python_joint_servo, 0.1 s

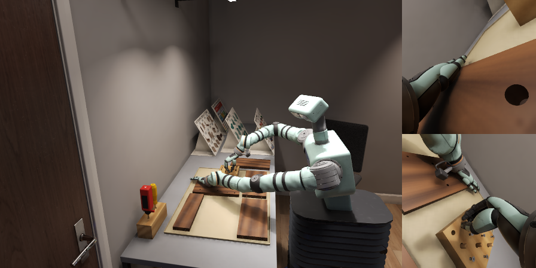R joints 68 76 -56 117 77 -70 68, 546 -231 57, 0 0 -100, 97 25 0, 0, tips 13 33 104, 20 47 105, 6 45 105. L joints 84 -1 -49 25 51 -26 17, 713 -129 -29, 29 -21 -94, -77 54 -35, 25, tips 47 -87 63, 22 -120 81, 3 -129 86. Torso joints 160. Base. Camera 349 1390 821, 21 -93 -31, -98 -21 -4
right.servo_j([1.181, 1.329, -0.977, 2.036, 1.350, -1.223, 1.195])
right.gripper.move(0.000)
right.move_thumb(0.013, 0.033, 0.104)
right.move_index(0.020, 0.047, 0.105)
right.move_middle(0.006, 0.045, 0.105)
left.servo_j([1.463, -0.020, -0.856, 0.443, 0.894, -0.461, 0.299])
left.gripper.move(0.025)
left.move_thumb(0.047, -0.087, 0.063)
left.move_index(0.022, -0.120, 0.081)
left.move_middle(0.003, -0.129, 0.086)
torso.move(0.160)
base.move(0.000, 0.000, 0.000)

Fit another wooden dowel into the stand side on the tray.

right.servo_j([1.182, 1.329, -0.976, 2.032, 1.354, -1.221, 1.190])
right.move_thumb(0.013, 0.037, 0.103)
right.move_index(0.020, 0.043, 0.104)
right.move_middle(0.006, 0.043, 0.104)
left.servo_j([1.465, -0.047, -0.869, 0.387, 0.867, -0.404, 0.288])
left.gripper.move(0.024)
left.move_thumb(0.046, -0.088, 0.062)
